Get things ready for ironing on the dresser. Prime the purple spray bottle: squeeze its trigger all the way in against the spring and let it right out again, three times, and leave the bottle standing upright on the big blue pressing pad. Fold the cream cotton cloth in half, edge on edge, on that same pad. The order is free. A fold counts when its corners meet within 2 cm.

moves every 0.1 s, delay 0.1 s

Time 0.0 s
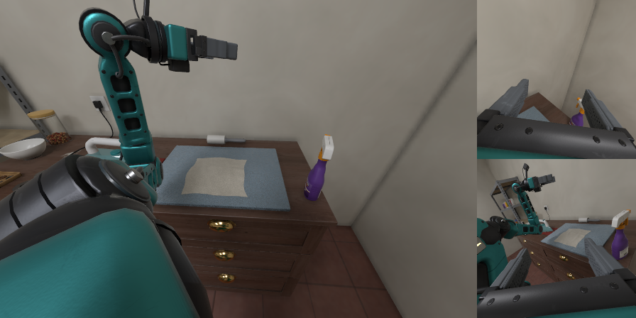C534 R560538270431510571572514568094e592582177 L488502363581512558558498419094e434568333

hold
R500497500 L500498500
R500491500e500491500 L500491500e500491500
R500483500e499483499 L500483500e500483500
R500477500e500478500 L500477500e499477500
R500474500e502476502 L500474500e498474502
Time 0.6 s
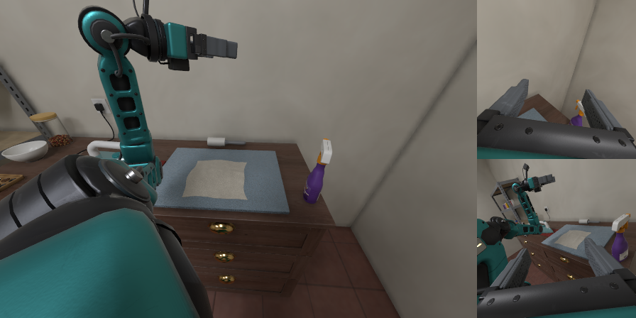C534 R560537270431510571572514568094e592583177 L488501363581511558558498419094e433569333

R500476500e502477501 L500476500e499475502
R500480500e501480500 L500479500e500479501
R500482500e500481500 L500481500e500481500
R500483500e499482499 L500483500e501483499
R500488500e496484497 L500488500e504489497
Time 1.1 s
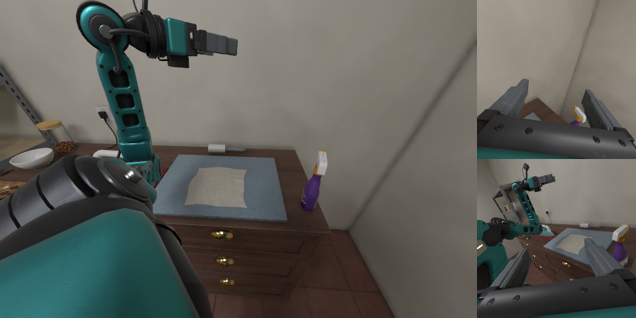C534 R560536270431510571572514568094e593582178 L488500363581512558558498419094e433567334

R500495500
hold
hold
L500499500
hold
hold
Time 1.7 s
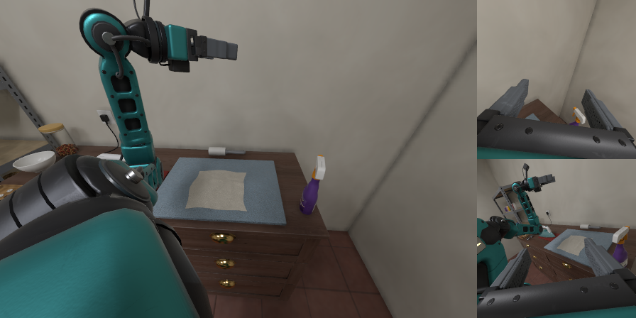C534 R560538270431510571572514568094e592582177 L488502363581512558558498419094e434568333

L502501502499500500500
L505503505497499500500
L508505508495499500500
L512508512493499500500
L517513516491498501500
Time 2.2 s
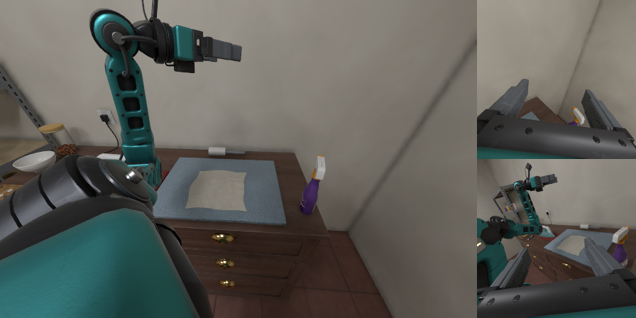C534 R560538270431510571572514568094e592582177 L490503365580514558559495419094e433568333

L520517520489496501500
L522522522488495502500e501497502
L524528524487494502500
L526534526486493503500
L526540527486492504500
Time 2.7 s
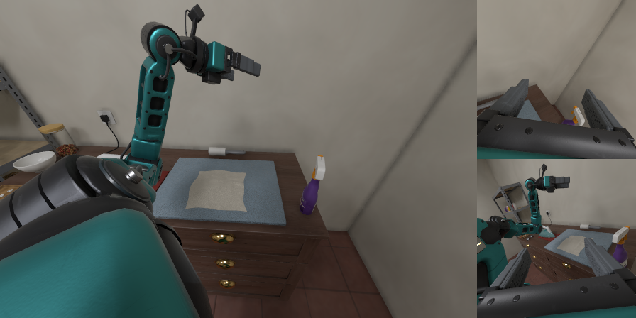C534 R560538270431510571572514568094e592582177 L503516378574531559566478428094e433566334

L524546527487490505500e498495502
L521553526488489506500e496495501
L517558525489488507500e497495501
L513561524490488508500e498495502
L507563521492488508500e497495501
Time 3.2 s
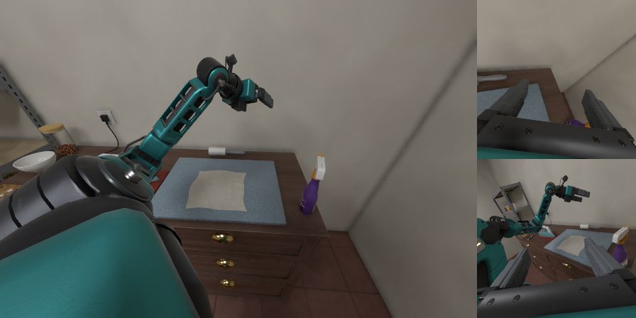C534 R560538270431510571572514568094e592582177 L515544392557553563582473449094e432563335

L501564519494488509500e497495501
L496564516496488509500e496496500
L491560513497489509500e497496500
L487557511498491509500e497496500
L484551509500492509500e497497500
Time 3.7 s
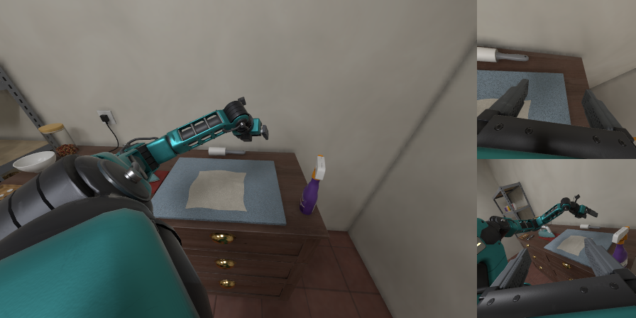C534 R560538270431510571572514568094e592582177 L513579402532567567594484471094e431561336

L483545506500493508500e497497500
L484538504500495507500e497497500
L485531504501496506500e498498500
L487524503501497505500e498498500
L490517501500498503500e499498500
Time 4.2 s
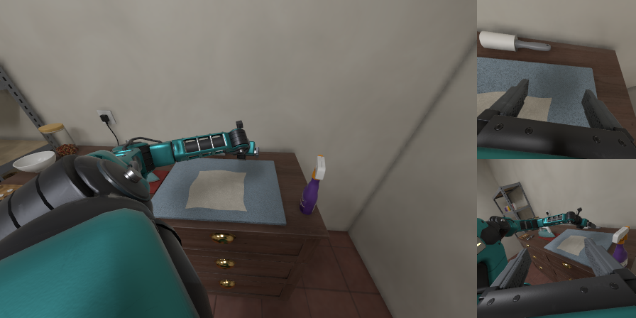C534 R560538270431510571572514568094e592582177 L505601405515569570598497481094e429559336

L494510500500499502500e499499500
L497504500
hold
hold
L500508500500500500485
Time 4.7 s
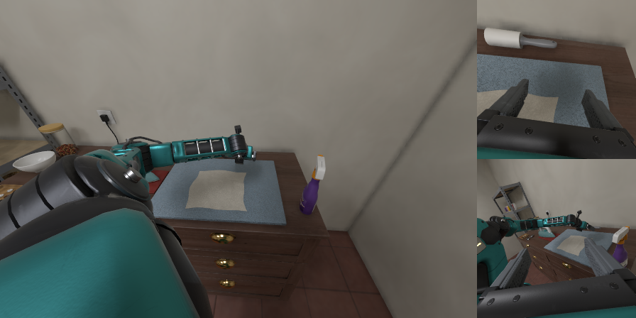C534 R560538270431510571572514568094e592582177 L502604405513570571598500483094e429559336

L500516500500500500463
L501523500
L501524500500500500464
L500520499
L500513499
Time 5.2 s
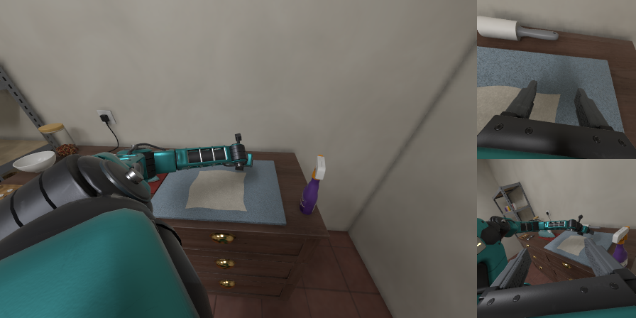C534 R560538270431510571572514568094e592582177 L502614405512570571598500483062e430563335

L500506500
L500502500
hold
hold
L500501501500500500482
L501503502499500500500
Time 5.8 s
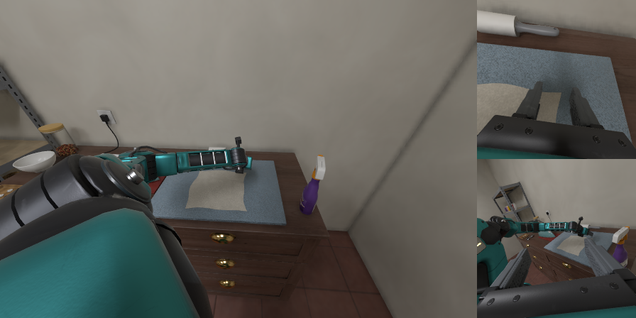C534 R560538270431510571572514568094e592582177 L502617405512570571598500483048e431564334

L502505502
L502505502499500500500
L501505502
L501504502499500500500
L501505502
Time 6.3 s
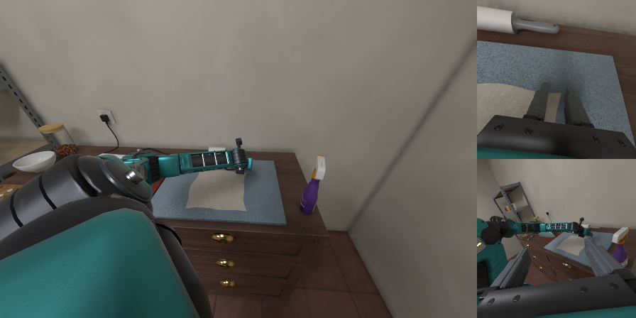C534 R560538270431510571572514568094e592582177 L503620406512571569598500483030e432566334

L501505503499500500500
L501505502499500501500
L501505502499500501500
L501506501
L500505500
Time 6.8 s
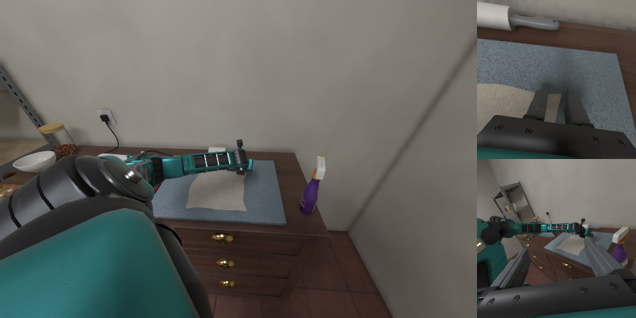C534 R560538270431510571572514568094e592582177 L504622407512572568598500483030e434567334

L500505500
L500506500
L500506500
L499506500
L500506500
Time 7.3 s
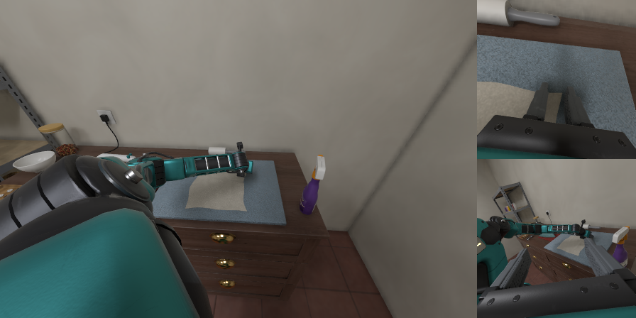C534 R560538270431510571572514568094e592582177 L504625407512572568598500483030e435569334

L500506500
L500505500
L500506499
L500507499
L500510499
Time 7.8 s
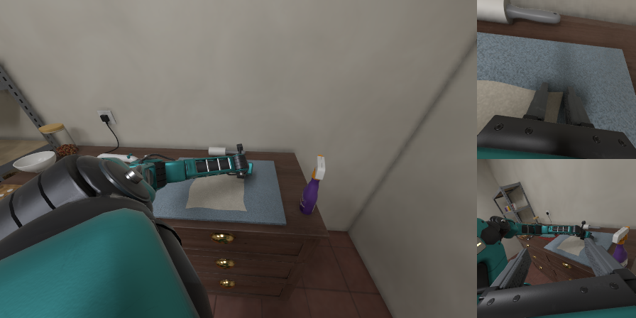C534 R560538270431510571572514568094e592582178 L504627408512572569598500483030e436570334

L500501500
hold
hold
hold
hold
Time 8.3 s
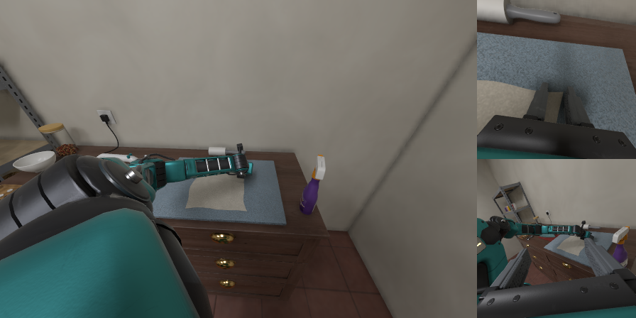C534 R560538270431510571572514568094e592582177 L504627408512572568598501483030e436570333

hold
L500502499
L500503499500500499491
hold
L500503499499500500500
hold
L501503499499500500497
L501503499499500500490
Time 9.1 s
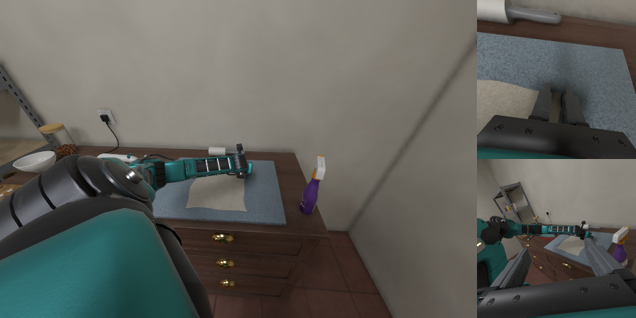C534 R560538270431510571572514568094e592582177 L503627408512572569599500483022e436570333

hold
hold
hold
L502504499499500499495
hold
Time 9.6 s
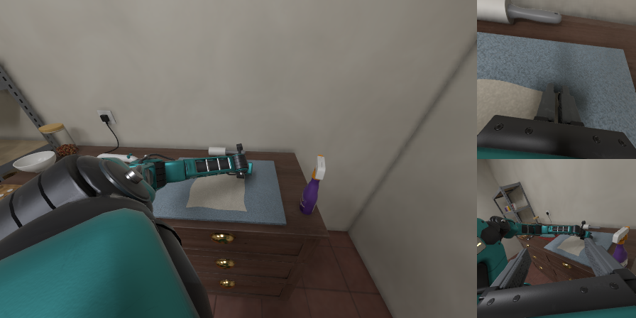C534 R560538270431510571572514568094e592582177 L503627408511572568599501483008e436570333

hold
hold
L501504499500501500495
hold
L500504499499500500500
hold
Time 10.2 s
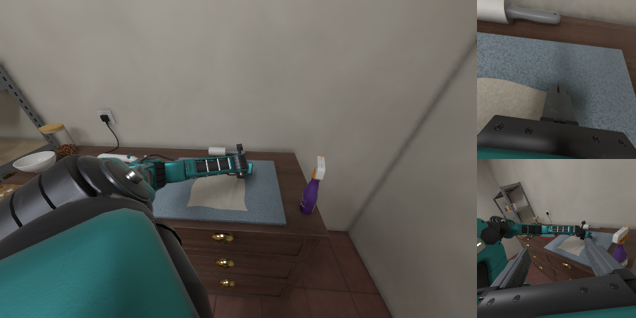C534 R560538270431510571572514568094e592582177 L504627408512572569599500483002e436570333

hold
hold
L497495500
L493485500498500501500
L484475502499499501500
L476471503500498500500
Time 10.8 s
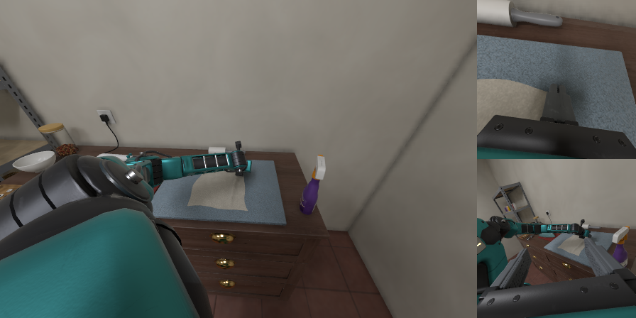C534 R560538270431510571572514568094e592582177 L501623407511573567599500483002e434568334

L468475503499497500500
L462480504499497500500
L459487504500497500500
L458492504500497500500
L460498504500496500500
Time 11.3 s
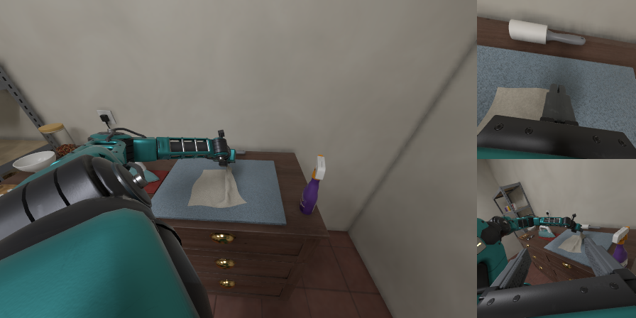C534 R560537270431510571572514568094e592582177 L484612409508573568599500488002e420551334

L464501504500496500500
L473502503
L482501502499499500500
L491501501
hold
